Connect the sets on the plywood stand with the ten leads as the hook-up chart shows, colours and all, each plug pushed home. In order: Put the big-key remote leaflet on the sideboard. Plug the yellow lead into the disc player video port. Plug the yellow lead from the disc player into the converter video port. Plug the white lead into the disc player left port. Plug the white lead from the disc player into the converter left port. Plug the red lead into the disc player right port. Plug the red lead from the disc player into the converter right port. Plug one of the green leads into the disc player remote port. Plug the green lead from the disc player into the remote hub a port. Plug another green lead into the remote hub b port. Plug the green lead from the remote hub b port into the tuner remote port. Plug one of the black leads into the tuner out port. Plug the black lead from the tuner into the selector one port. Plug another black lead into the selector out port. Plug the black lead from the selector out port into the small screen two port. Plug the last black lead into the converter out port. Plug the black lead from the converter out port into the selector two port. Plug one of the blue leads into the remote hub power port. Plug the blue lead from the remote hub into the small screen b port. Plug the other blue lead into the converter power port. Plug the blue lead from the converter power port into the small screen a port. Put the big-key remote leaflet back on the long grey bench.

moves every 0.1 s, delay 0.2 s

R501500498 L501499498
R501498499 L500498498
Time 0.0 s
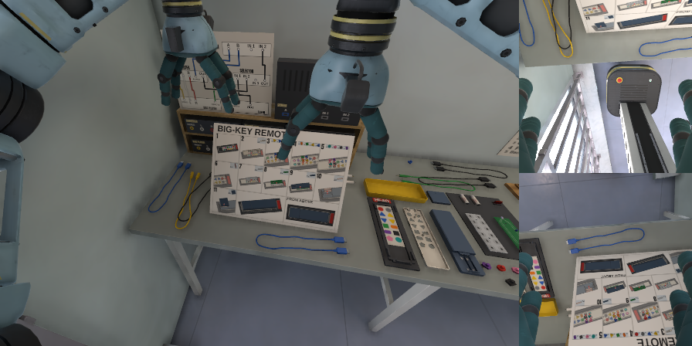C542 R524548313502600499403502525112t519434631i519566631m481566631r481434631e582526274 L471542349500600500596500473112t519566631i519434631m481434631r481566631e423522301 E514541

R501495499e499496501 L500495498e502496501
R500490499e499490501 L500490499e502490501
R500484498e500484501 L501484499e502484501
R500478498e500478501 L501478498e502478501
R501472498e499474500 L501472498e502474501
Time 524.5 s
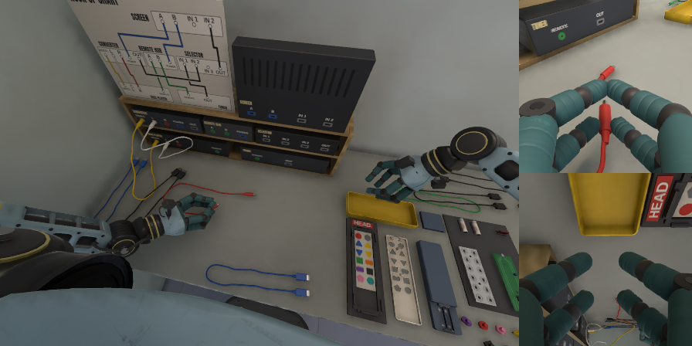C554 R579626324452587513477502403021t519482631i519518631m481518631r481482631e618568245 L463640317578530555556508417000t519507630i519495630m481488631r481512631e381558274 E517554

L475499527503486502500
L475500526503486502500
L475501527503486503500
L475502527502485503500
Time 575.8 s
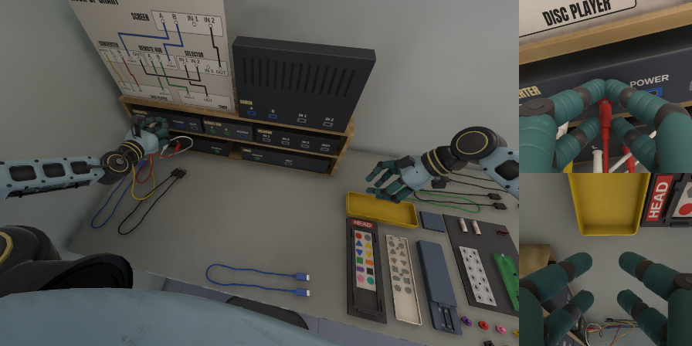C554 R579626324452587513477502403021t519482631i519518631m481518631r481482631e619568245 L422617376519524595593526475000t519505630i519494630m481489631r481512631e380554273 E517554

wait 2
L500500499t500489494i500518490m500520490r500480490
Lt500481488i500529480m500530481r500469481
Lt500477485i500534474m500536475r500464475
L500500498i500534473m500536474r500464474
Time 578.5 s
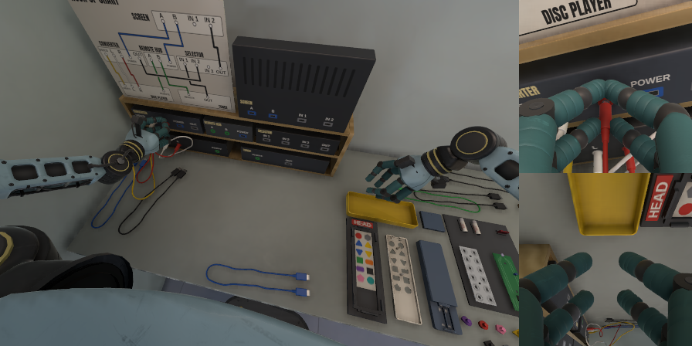C554 R579626324452587513477502403021t519482631i519518631m481518631r481482631e619568245 L422618376518525595593526475000t519504630i519495630m481490630r481511630e381554274 E517554

L501499504
hold
hold
hold
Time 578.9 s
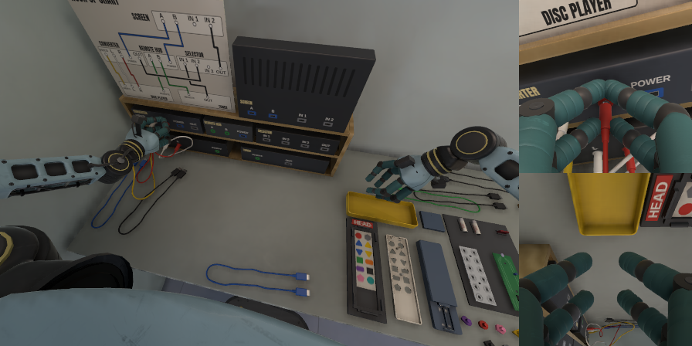C554 R579626324452587513477502403021t519482631i519518631m481518631r481482631e619568245 L422618377519525595593526475000t519504630i519495630m481490630r481511630e381554275 E517554

hold
L502498504
hold
L502499504
hold
L502500504
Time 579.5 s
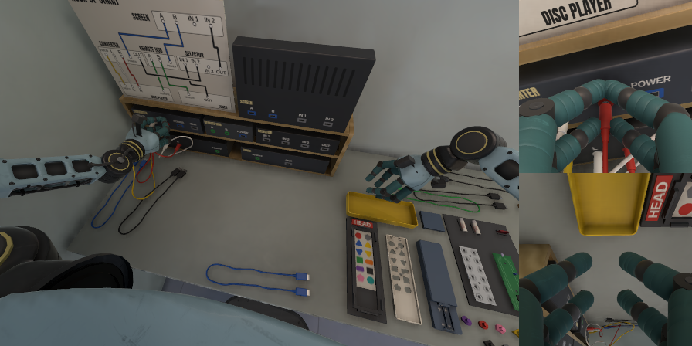C554 R579626325452587513477502403021t519482631i519518631m481518631r481482631e619568245 L422618377519525595593526475000t519504630i519495630m481490630r481511630e381554275 E517554

L503499504
hold
hold
L503498504
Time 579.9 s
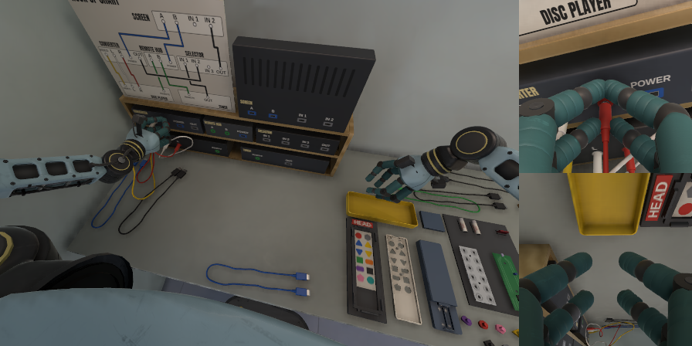C554 R579626325452587513477502403021t519482631i519518631m481518631r481482631e619568245 L422618377518525595593526475000t519504630i519495630m481490630r481511630e381554275 E517554

hold
L502497505
hold
L502498504
L502499504
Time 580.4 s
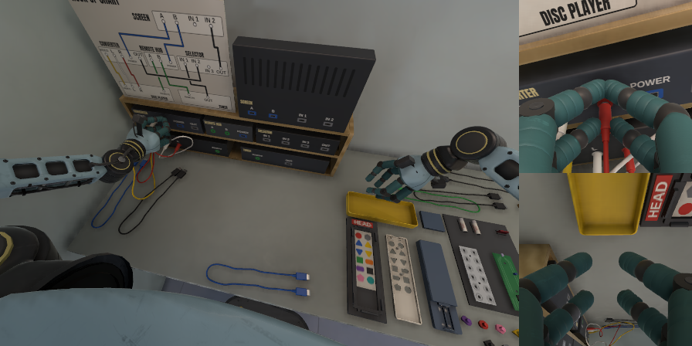C554 R579626325452587513477502403021t519482631i519518631m481518631r481482631e619568246 L423618377518525595593526475000t519504630i519495630m481490630r481511630e381554275 E517554

hold
hold
hold
L501499503
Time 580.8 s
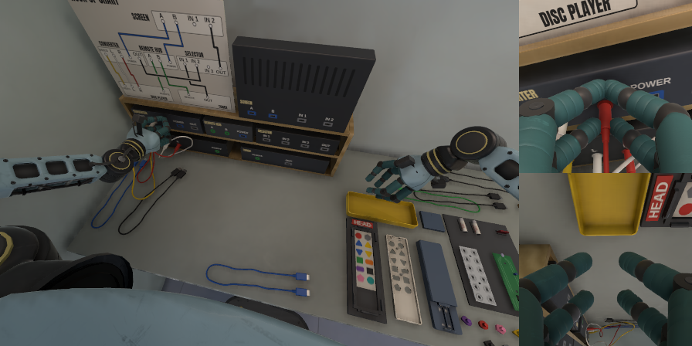C554 R579626324452587513477502403021t519482631i519518631m481518631r481482631e619568245 L423618377518525595593526475000t519504630i519495630m481490630r481511630e381554275 E517554

hold
L501499504
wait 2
L502499504
hold
L503499504
hold
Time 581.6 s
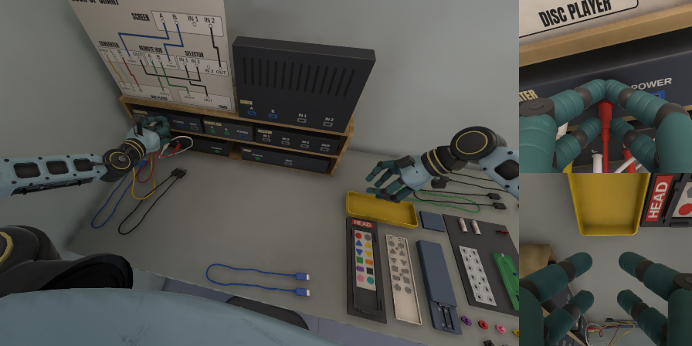C554 R579626324452587513477502403021t519482631i519518631m481518631r481482631e619568245 L423618378519525595593526475000t519504630i519495630m481490630r481511630e381554275 E517554

hold
L502498504
hold
hold
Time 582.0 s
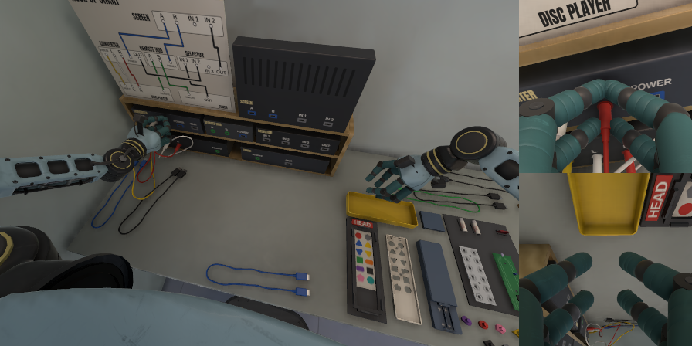C554 R579626325452587513477502403021t519482631i519518631m481518631r481482631e619568245 L423618378518525595593526475000t519504630i519495630m481490630r481511630e381554276 E517554

hold
L501499504
hold
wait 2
L501499501
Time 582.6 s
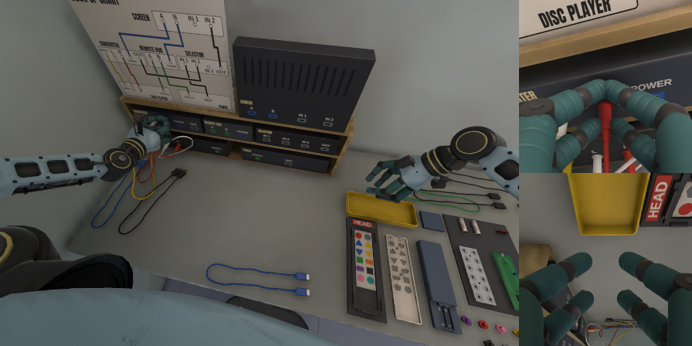C554 R579626325452587513477502403021t519482631i519518631m481518631r481482631e619568246 L423618378518525595593526475000t519504630i519495630m481490630r481511630e381554276 E517554

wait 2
L501499500
L501499498
L500499497
hold
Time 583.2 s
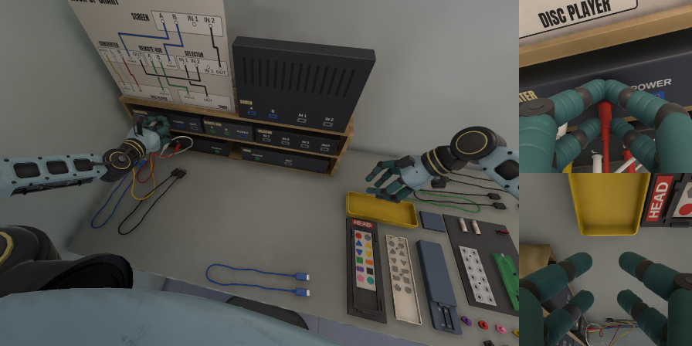C554 R579626324452587513477502403021t519482631i519518631m481518631r481482631e619568245 L423618378518525595593526475000t519504630i519495630m481490630r481511630e381554275 E517554

hold
hold
hold
hold
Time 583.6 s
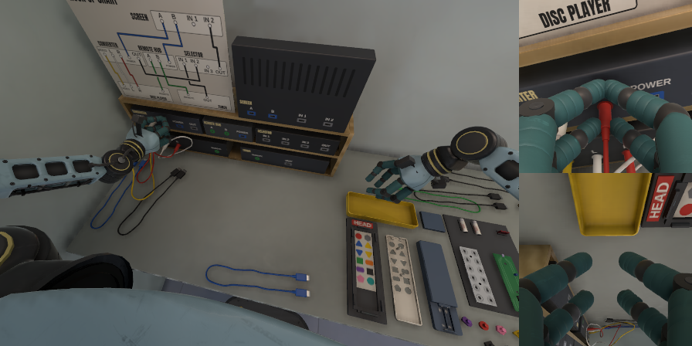C555 R579626324452587513477502403021t519482631i519518631m481518631r481482631e619568244 L422618377519524595593526475000t519504630i519495630m481490630r481511630e381554274 E517554

L501499497
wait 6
L500499498
hold
hold
hold
Lt500480487i500532476m500534477r500466477
Lt500490493i500519487m500522487r500478487
Lt500506500i500499498m500503498r500497498
Lt500513502i500488501m500493501r500507501
Lt500512502i500487502m500492501r500508501
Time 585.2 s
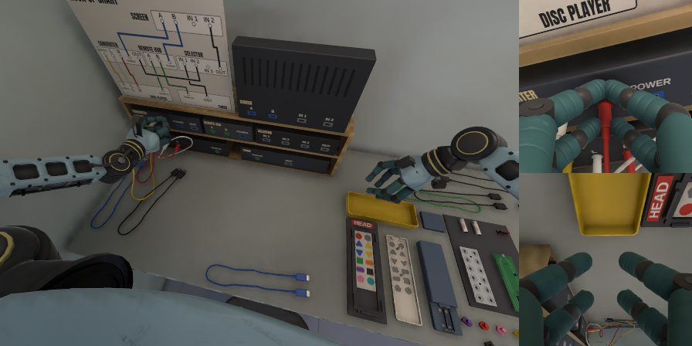C555 R579626324452587513477502403021t519482631i519518631m481518631r481482631e619568244 L422618377519524595593526475000t519505629i519495630m481489630r481511630e381554274 E517554

Lm500492500r500507500
Lm500496500r500503500
Lm500499500
Lm500501500
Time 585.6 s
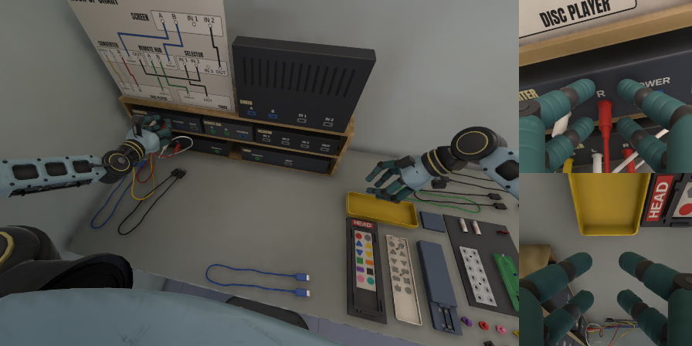C554 R579626324452587513477502403021t519482631i519518631m481518631r481482631e619568244 L422618377519524595593526475018t519518631i519483631m481481631r481519631e381554274 E517554

hold
hold
hold
hold
L501499500
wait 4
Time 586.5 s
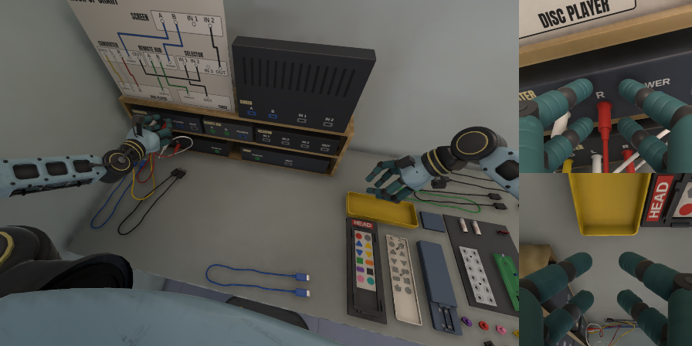C555 R579626324452587513477502403021t519482631i519518631m481518631r481482631e619568244 L423617377519524595593526475020t519518631i519482631m481482631r481519631e381554274 E517554

E496499
E478498
E450496
E417493
E387491
E365489
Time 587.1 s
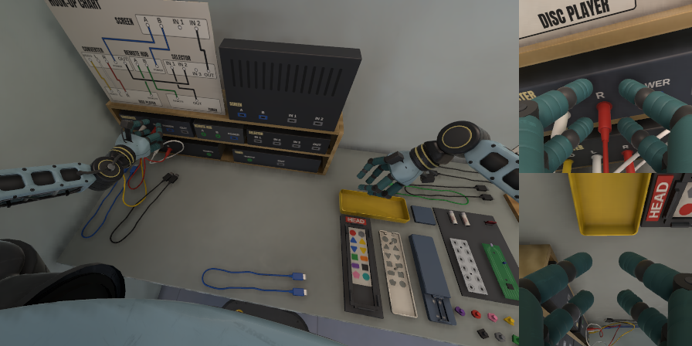C554 R571626330451587509485502401021t519482631i519518631m481518631r481482631e617568254 L411618370511524596595526483020t519518631i519482631m481482631r481519631e377554264 E512554

E353489
E352488
E363489
E384491
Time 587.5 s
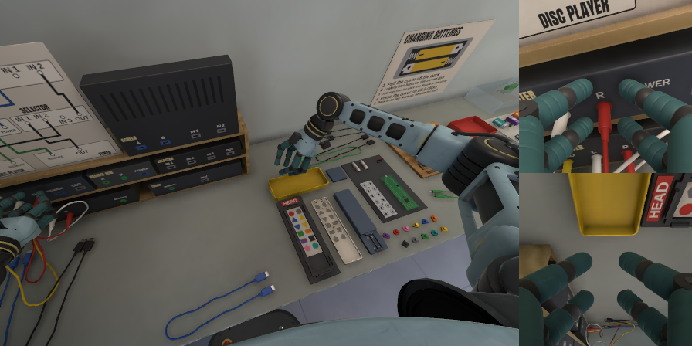C552 R509627351453587482538502408021t519482631i519518631m481518631r481482631e588569310 L351619303460524588590526534020t519518631i519482631m481482631r481519631e377555195 E481552

E414493
E449496
hold
hold
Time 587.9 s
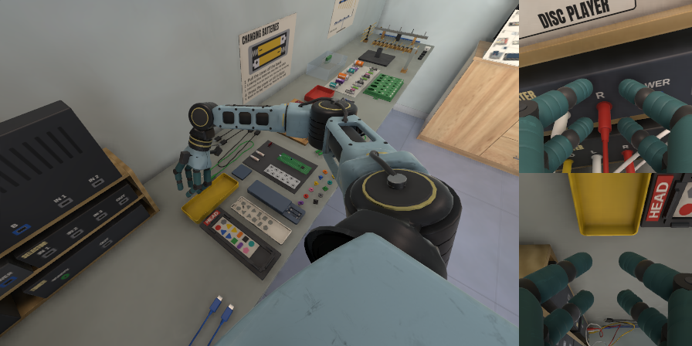C549 R445628338469587461580502440021t519482631i519518631m481518631r481482631e534570343 L334619216420524555560526576020t519518631i519482631m481482631r481519631e412556136 E450549

hold
hold
hold
hold
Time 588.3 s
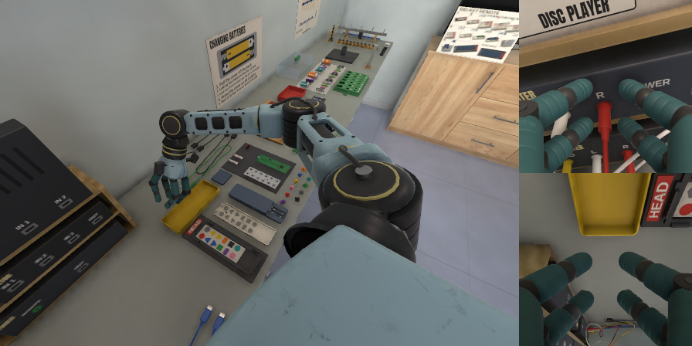C549 R436628333473587458585502447021t519482631i519518631m481518631r481482631e524570345 L336620202416524548553526581020t519518631i519482631m481482631r481519631e420556129 E446549

R503497501500504500500 L503499498
R506493503500508500500 L504499497
R510489506500513500500 L505499496
R513485510501518499500 L506499496
R516483512501521499500 L507498496
R517482513500523499500 L507498496
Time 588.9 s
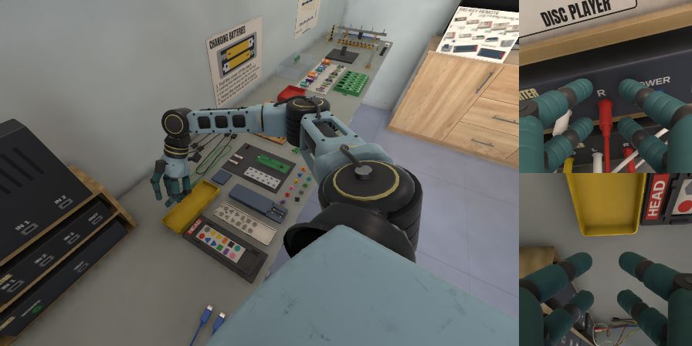C549 R437627334470587460581502441021t519482631i519518631m481518631r481482631e527569346 L337620201416524548553526581020t519518631i519482631m481482631r481519631e421556129 E446549

R518482514500523499500 L506499496
R518483514500523499500 L506499497
R519484514500523499500 L507499497
R519486514500523499500 L508498497
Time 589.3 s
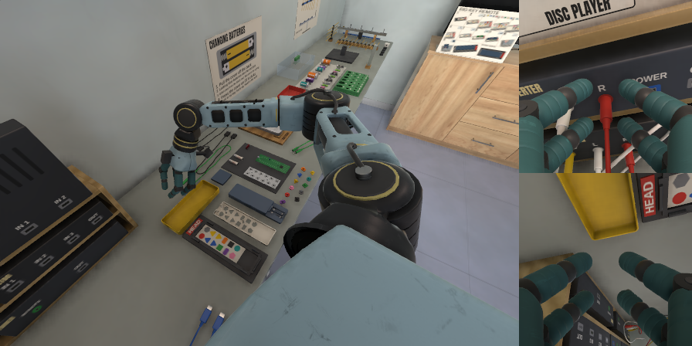C549 R442620338461588471562501422021t519482631i519518631m481518631r481482631e539564346 L339619200416524548553526581020t519518631i519482631m481482631r481519631e422555128 E446549

R521488514500522499500 L508498496
R521490515501522499500 L507498496
R521492515501523499500 L507498497
R521494516500523499500 L506498497
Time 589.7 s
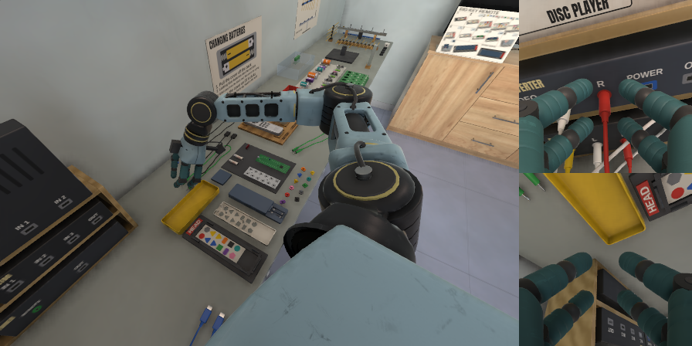C549 R447616343456588482540501408021t519482631i519518631m481518631r481482631e547561345 L341619199416524548553526581020t519518631i519482631m481482631r481519631e423554126 E446549

R522496517500523499500 L506497496
R522497518500523499500 L506497496
R522498519500523499500 L507497496
R522498520499523499500 L507497496
